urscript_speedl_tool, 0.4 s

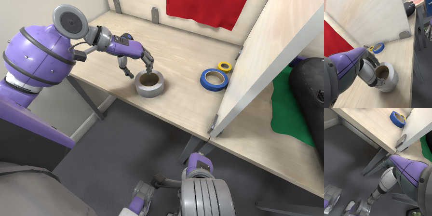R 80 463 40, -11 97 -20, 46 23 86, 96, tips 15 -12 123, 21 106 124, 4 106 125, -13 107 122. L -78 333 353, 17 98 4, -96 17 -20, 46, tips 15 -16 124, 21 -77 126, 4 -77 125, -13 -78 122. Camera 435, 0 85 53, 100 0 0

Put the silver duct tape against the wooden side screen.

speedl(in_tool([0.000, 0.000, 0.000, 0.00, 0.00, 0.00]), a=5) # right
rq_move(0) # right
set_thumb([0.000, 0.000, 0.000]) # right
set_index([0.000, 0.000, 0.000]) # right
set_middle([0.000, 0.000, 0.000]) # right
set_ring([0.000, 0.000, 0.000]) # right
speedl(in_tool([0.000, 0.020, 0.012, 0.00, 0.01, 0.00]), a=5) # left
rq_move(132) # left
set_thumb([0.000, 0.000, 0.000]) # left
set_index([0.000, 0.000, 0.000]) # left
set_middle([0.000, 0.000, 0.000]) # left
set_ring([0.000, 0.000, 0.000]) # left
